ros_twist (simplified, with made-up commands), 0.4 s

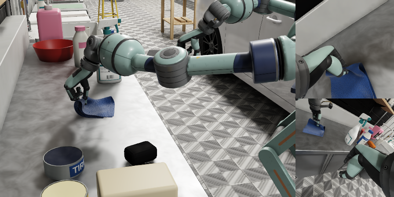R 528 -45 1025, 0 9 -100, 99 15 1, 19, tips 15 23 124, 15 71 125, 7 43 74, -10 40 66. L 763 299 929, -6 -18 -98, -70 -70 16, 0, tips 12 -36 124, 17 -50 125, 7 -45 63, -10 -43 56. Camera -75 1180 1419, 50 -78 -37, -85 -53 -1

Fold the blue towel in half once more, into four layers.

right_twist: {linear: {x: 0.000, y: 0.000, z: 0.000}, angular: {x: 0.00, y: 0.00, z: 0.00}}
right_gripper: {position: 0.019}
right_thumb: {thumb_x: 0.000, thumb_y: 0.000, thumb_z: 0.000}
right_index: {index_x: 0.000, index_y: 0.000, index_z: 0.000}
right_middle: {middle_x: 0.000, middle_y: 0.000, middle_z: 0.000}
right_ring: {ring_x: 0.000, ring_y: 0.000, ring_z: 0.000}
left_twist: {linear: {x: 0.019, y: 0.020, z: 0.006}, angular: {x: 0.10, y: -0.12, z: 0.00}}
left_gripper: {position: 0.000}
left_thumb: {thumb_x: -0.008, thumb_y: 0.089, thumb_z: 0.030}
left_index: {index_x: -0.018, index_y: -0.107, index_z: 0.044}
left_middle: {middle_x: 0.000, middle_y: 0.000, middle_z: 0.017}
left_ring: {ring_x: 0.000, ring_y: 0.005, ring_z: 0.020}
